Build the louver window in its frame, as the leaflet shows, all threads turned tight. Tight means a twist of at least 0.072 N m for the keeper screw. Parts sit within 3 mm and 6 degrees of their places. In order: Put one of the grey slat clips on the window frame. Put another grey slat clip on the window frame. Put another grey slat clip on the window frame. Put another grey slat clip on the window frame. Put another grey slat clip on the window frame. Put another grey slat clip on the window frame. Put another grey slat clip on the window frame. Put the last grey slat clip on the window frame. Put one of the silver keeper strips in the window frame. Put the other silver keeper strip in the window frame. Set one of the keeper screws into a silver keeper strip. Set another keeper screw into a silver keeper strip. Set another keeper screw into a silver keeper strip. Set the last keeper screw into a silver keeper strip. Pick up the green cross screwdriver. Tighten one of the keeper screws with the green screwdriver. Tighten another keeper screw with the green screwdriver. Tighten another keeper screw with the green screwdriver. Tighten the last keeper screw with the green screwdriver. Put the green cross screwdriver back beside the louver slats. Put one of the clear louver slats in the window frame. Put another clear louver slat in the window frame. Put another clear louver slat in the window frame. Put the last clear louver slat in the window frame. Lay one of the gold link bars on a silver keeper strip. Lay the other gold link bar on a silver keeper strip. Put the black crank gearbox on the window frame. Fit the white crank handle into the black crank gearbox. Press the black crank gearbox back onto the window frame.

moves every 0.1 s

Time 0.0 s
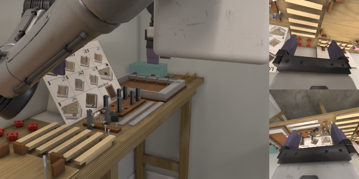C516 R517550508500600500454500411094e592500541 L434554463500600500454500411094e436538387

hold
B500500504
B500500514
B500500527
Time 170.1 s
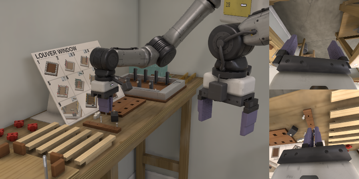C516 R471592506499600500453500412008e523552569 L546567409500600500566500425094e603485363

R515471524
R524488538500500499500
R528497546e518512547
R528498546
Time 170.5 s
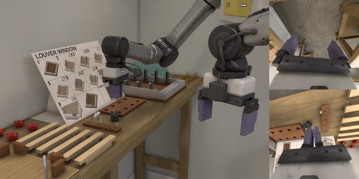C516 R481586522500600500453499412008e527556584 L546567409500600500566500425094e603485363

R527499546e518502552
R527502546e517495555
R527503547
R528502547
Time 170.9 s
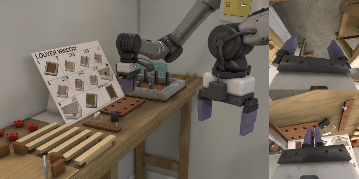C516 R491586539500600500453500412008e536555606 L546567409500600500566500425094e603485363

R529502546
R528501546
R528501546
R528501546
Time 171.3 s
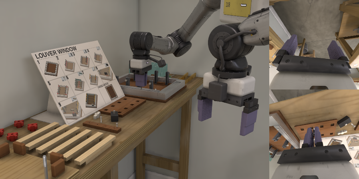C516 R504586561500600500453500412008e549552625 L546567409500600500566500425094e603485363

R528501545e531476546
R528500545
R527499545
R527499546
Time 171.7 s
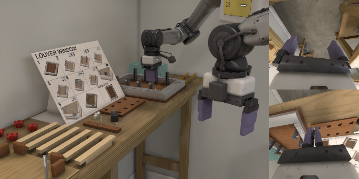C516 R516586580500600500453500412008e562540644 L546567409500600500566500425094e603485363

R527499546
R526500546
R524500546
R523499547
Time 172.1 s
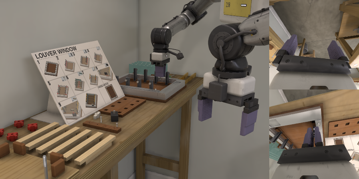C516 R527586600500600500453500412008e573517660 L546567409500600500566500425094e603485363

R522500548
R522501548
R521501546
R519501544
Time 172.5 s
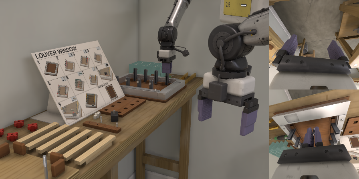C516 R536586620500600500453500412008e569484666 L546567409500600500566500425094e603485363

R517500542
R517500539
R516500537
R515500535
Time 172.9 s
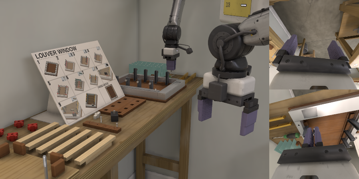C516 R542587635500600500453500412008e564467664 L546567409500600500566500425094e603485363

R514500532
R513502529
R511507524
R508513519
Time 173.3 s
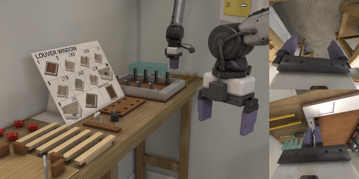C516 R548588649500600500453500412008e562462662 L546567409500600500566500425094e603485363

R504517511
R502518504
R500516500
R501513500
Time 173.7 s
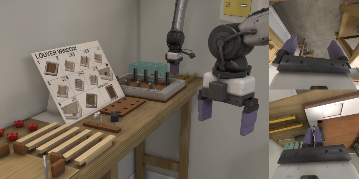C516 R549596651500600500453500412008e564469664 L546567409500600500566500425094e603485363

R500510500
R500507500
R500503499
hold
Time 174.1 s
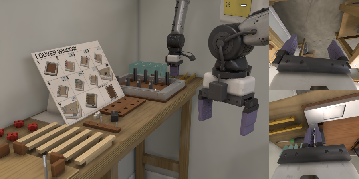C516 R549598651500600500453500412008e566473665 L546567409500600500566500425094e603485363

hold
R500500500
hold
R499500500
R498500500
R498501500
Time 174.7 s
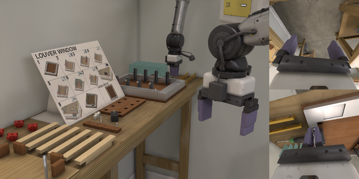C516 R548598650500600500453500412008e566473665 L546567409500600500566500425094e603485363

R499502500
R500502500
R500502500
R500502500
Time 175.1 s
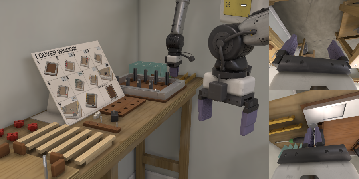C516 R548599650500600500453500412008e566474665 L546567409500600500566500425094e603485363

R500503500
hold
R500502500
R499502500
